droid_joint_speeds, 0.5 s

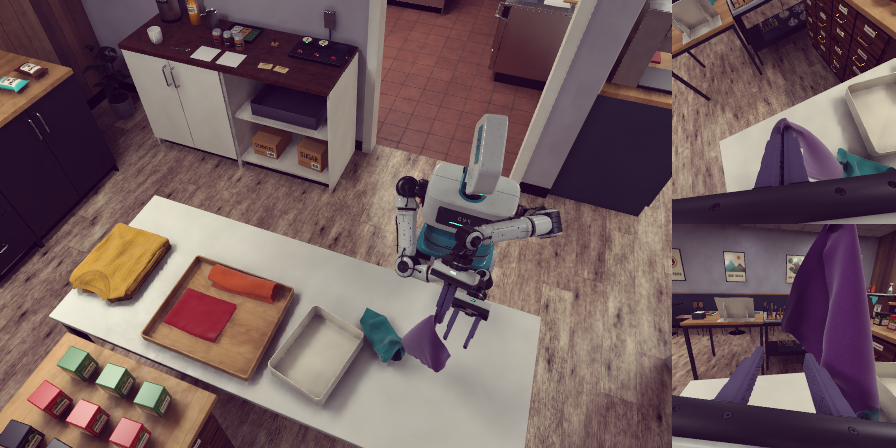R joints 48 -13 -70 91 -41 -97 74, 564 85 269, 98 -15 -11, -16 -98 -13, 59. L joints 139 2 -116 58 113 -71 34, 627 7 477, 64 -5 -77, -25 -96 -15, 2. Torso joints 357. Base. Camera 1357 -23 1721, -59 -24 -77, -37 93 -1

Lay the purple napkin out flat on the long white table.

[0.19, -0.07, 0.13, -0.01, 0.22, -0.10, 0.07, 0.51, 0.00, 0.00, 0.00, 0.00, 0.00, 0.00, 0.00, 0.99, 0.001, 0.000, 0.000, 0.000]
